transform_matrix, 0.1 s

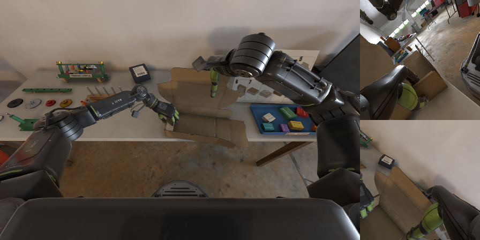R 484 -112 995, 21 3 -98, 97 13 21, 96, tips 15 -12 123, 21 96 126, 4 106 125, -13 107 122, -28 103 103. L 458 49 746, -6 -21 -98, 25 94 -22, 18, tips 16 -21 124, 20 -55 125, 4 -53 116, -15 -51 114, -27 -52 109. Base. Head 0 55. Camera 94 0 1297, 57 0 -82, 0 -100 0
right matrix: -0.129 0.970 0.206 0.484 0.992 0.126 0.028 -0.112 0.001 0.208 -0.978 0.995; gripper: 0.096; thumb: 0.015 -0.012 0.123; index: 0.021 0.096 0.126; middle: 0.004 0.106 0.125; ring: -0.013 0.107 0.122; little: -0.028 0.103 0.103
left matrix: -0.966 0.254 -0.058 0.458 0.260 0.942 -0.213 0.049 0.000 -0.221 -0.975 0.746; gripper: 0.018; thumb: 0.016 -0.021 0.124; index: 0.020 -0.055 0.125; middle: 0.004 -0.053 0.116; ring: -0.015 -0.051 0.114; little: -0.027 -0.052 0.109
base: 0.000 0.000 0.000
head: 0.001 0.960

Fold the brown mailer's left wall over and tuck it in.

right matrix: -0.129 0.970 0.206 0.484 0.992 0.126 0.028 -0.112 0.001 0.207 -0.978 0.995; index: 0.021 0.095 0.127; middle: 0.004 0.107 0.126; little: -0.028 0.105 0.102
left matrix: -0.966 0.252 -0.058 0.458 0.258 0.941 -0.218 0.049 0.000 -0.226 -0.974 0.744; gripper: 0.003; thumb: 0.015 -0.030 0.124; index: 0.021 -0.050 0.123; middle: 0.005 -0.043 0.109; ring: -0.010 -0.042 0.107; little: -0.024 -0.051 0.107
head: 0.000 0.959
